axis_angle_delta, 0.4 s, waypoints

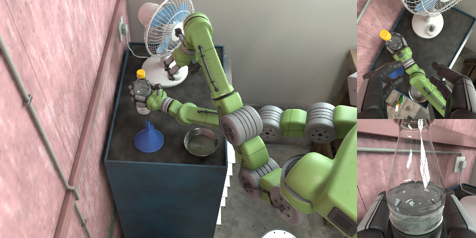R 848 183 99, 96 29 0, 29 -96 0, 0, tips 18 -8 145, 18 5 142, -18 6 143, -18 -6 143. L 663 95 278, 34 -6 -94, -29 -96 -4, 60, tips 18 38 146, 18 -38 147, -18 -38 147, -18 38 147. Camera -45 747 1215, 46 -42 -78, -67 -75 1

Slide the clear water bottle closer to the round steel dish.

right position: -0.1 -0.1 0.1; rotation: 0.89 0.07 -0.46 0.1; thumb: 0.0 2.8 -1.9; index: 0.0 -3.1 -1.9; middle: 0.0 -3.4 -2.4; ring: 0.0 3.3 -2.4
left position: 0.0 0.0 0.0; gripper: 5.9; thumb: 0.0 -0.1 0.0; index: 0.0 0.1 0.0; middle: 0.0 0.1 0.0; ring: 0.0 -0.1 0.0
